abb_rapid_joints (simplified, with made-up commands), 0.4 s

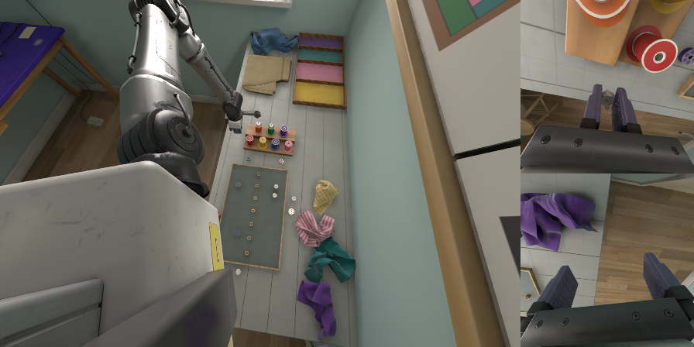R joints 16 69 -52 131 -129 79 -123, 293 -322 149, 0 0 -100, 0 -100 0, 94. L joints 31 95 -97 105 69 -25 7, 166 588 78, 0 0 -100, -26 -97 0, 18. Torso joints 550. Head 79 69. Camera 171 55 814, 7 35 -93, 98 -20 0
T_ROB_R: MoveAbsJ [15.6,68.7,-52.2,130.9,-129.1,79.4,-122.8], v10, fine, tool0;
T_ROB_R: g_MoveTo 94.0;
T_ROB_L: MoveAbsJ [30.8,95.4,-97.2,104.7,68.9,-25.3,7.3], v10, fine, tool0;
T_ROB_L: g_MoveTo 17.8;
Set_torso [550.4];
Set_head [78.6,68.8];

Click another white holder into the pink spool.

T_ROB_R: MoveAbsJ [15.6,68.7,-52.2,130.9,-129.2,79.4,-122.8], v10, fine, tool0;
T_ROB_L: MoveAbsJ [31.1,96.4,-96.5,106.0,69.4,-26.3,6.9], v20, fine, tool0;
T_ROB_L: g_MoveTo 8.1;
